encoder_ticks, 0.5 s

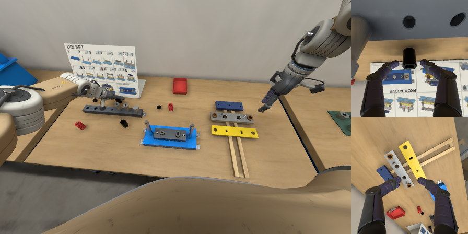R joints 137 58 -131 117 -79 20 8, 330 -400 236, 0 0 -100, -71 71 0, 36, tips 0 -27 146, 0 26 147. L joints 79 15 -120 34 -28 10 21, 649 279 39, 52 -13 -85, 24 97 0, 47, tips 0 32 146, 0 -31 147. Torso joints 539. Base. Head -9 56. Camera 90 -12 596, 54 -8 -83, -15 -99 0
3603,2711,559,3383,1145,2270,2133,36,0,-27,146,0,26,147,2945,2221,678,2431,1726,2162,2291,47,0,32,146,0,-31,147,539,0,0,2048,1949,2689

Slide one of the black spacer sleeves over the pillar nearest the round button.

3603,2711,559,3383,1145,2270,2133,36,0,-26,146,0,27,147,2945,2221,678,2431,1726,2162,2291,28,0,23,146,0,-22,147,539,0,0,2048,1948,2689
